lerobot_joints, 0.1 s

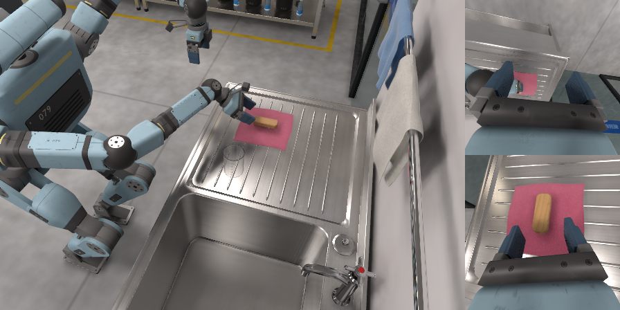R joints 83 -16 -90 54 -148 62 72, 736 253 968, 80 19 -57, 23 -97 0, 70. L joints -29 131 35 113 123 -76 41, 507 353 1118, 0 0 -100, 0 100 0, 94. Torso joints 217. Camera 944 -663 1831, -19 62 -76, 96 29 0
{"right_j1.pos": 83.0, "right_j2.pos": -16.2, "right_j3.pos": -89.7, "right_j4.pos": 53.9, "right_j5.pos": -147.6, "right_j6.pos": 62.1, "right_j7.pos": 71.6, "right_grip.pos": 74, "left_j1.pos": -28.5, "left_j2.pos": 130.7, "left_j3.pos": 34.6, "left_j4.pos": 112.6, "left_j5.pos": 122.6, "left_j6.pos": -76.5, "left_j7.pos": 40.7, "left_grip.pos": 100, "t1.pos": 217.2}

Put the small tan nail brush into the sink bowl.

{"right_j1.pos": 81.6, "right_j2.pos": -18.7, "right_j3.pos": -90.3, "right_j4.pos": 47.8, "right_j5.pos": -147.9, "right_j6.pos": 58.1, "right_j7.pos": 70.0, "right_grip.pos": 74, "left_j1.pos": -28.5, "left_j2.pos": 130.8, "left_j3.pos": 34.7, "left_j4.pos": 112.6, "left_j5.pos": 122.6, "left_j6.pos": -76.5, "left_j7.pos": 40.7, "left_grip.pos": 100, "t1.pos": 217.2}
